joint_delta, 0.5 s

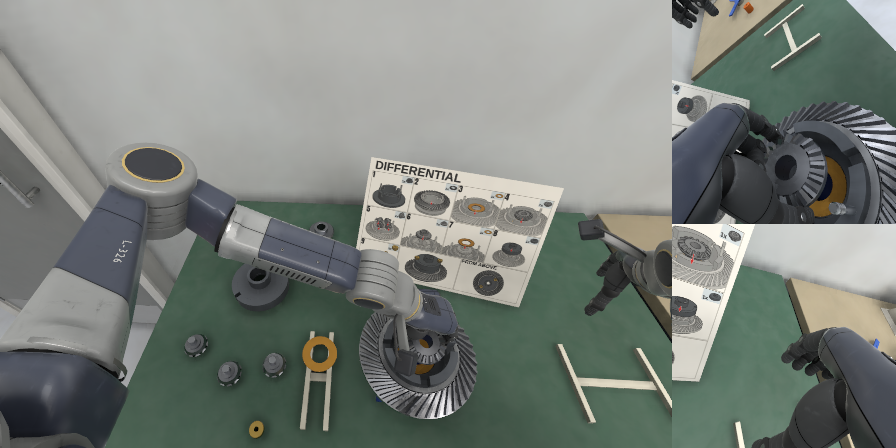R joints 85 45 -64 112 25 -95 35, 419 -451 220, 0 0 -100, 77 -64 0, 83, tips 15 -2 124, 21 96 125, 4 96 125, -13 97 121, -27 96 107. L joints 3 86 -113 94 69 -32 23, 346 -149 133, 0 0 -100, -15 99 0, 47, tips 16 -5 125, 15 -90 127, 6 -45 62, -10 -43 56, -22 -42 51. Torso joints 698. Base. Camera 113 2 708, 67 4 -74, 5 -100 0

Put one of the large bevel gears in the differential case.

Rt500501501i500500500m500500500r500500500l500502500 L506485497463604518404485t501479499i501519500m500500500r500500500l501500500 B500500500
